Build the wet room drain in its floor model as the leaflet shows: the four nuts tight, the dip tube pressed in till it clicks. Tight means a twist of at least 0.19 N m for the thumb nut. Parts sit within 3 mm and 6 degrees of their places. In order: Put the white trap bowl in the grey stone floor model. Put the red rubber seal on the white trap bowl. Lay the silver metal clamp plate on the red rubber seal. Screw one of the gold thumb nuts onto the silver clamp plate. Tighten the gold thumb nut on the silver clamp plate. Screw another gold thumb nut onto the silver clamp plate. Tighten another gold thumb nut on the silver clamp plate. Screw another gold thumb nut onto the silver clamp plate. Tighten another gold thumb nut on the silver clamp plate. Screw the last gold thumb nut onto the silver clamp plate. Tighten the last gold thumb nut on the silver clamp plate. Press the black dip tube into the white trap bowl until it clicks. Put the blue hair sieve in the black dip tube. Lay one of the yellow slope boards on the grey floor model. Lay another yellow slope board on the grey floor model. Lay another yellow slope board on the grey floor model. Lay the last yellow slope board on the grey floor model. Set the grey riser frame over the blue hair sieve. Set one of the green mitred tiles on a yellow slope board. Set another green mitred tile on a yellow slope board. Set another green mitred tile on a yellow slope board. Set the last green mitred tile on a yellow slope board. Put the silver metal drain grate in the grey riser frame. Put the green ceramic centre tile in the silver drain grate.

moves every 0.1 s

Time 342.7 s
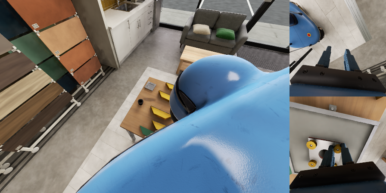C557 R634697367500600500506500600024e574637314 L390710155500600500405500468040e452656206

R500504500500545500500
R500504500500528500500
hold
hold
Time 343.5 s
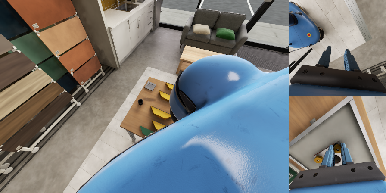C557 R634697367500600500579500562022e574637314 L390710155500600500405500468040e452656206

R500504500500510500500
hold
hold
R500504500500518500500
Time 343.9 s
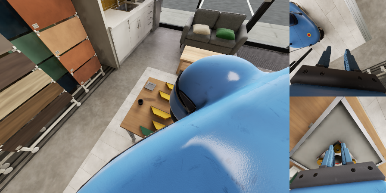C557 R634697367500600500583500555022e574637314 L390710155500600500405500468040e452656206

R500503500500532500500
R500503500500523500500
hold
hold
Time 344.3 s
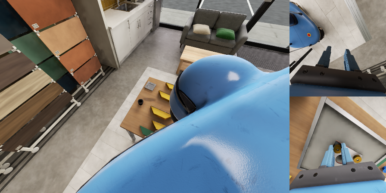C557 R634697367500600500596500528023e574637314 L390710155500600500405500468040e452656206

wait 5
R501503500500501500517
hold
hold
hold
hold
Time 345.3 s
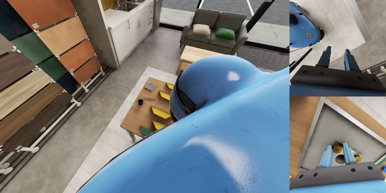C557 R634697367500600500596500527033e575636314 L390710155500600500405500468040e452656206

hold
R499498499
R499486499
R493485500500498500500
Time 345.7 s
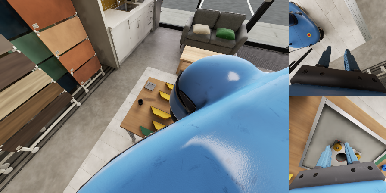C557 R634693367500600500596500527040e574637313 L390710155500600500405500468040e452656206

R482495500500495500500
R467504500500491500534
R454506500500487500500
R447506500500485500500
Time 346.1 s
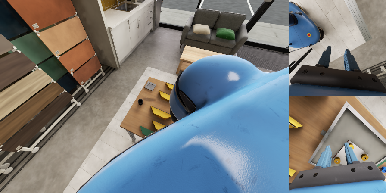C557 R623691367501600501593499537040e565643310 L390710155500600500405500468040e452656206

R444507499500485500500
R443507499500485501500
R443507499499484501500
R443507500499484500500
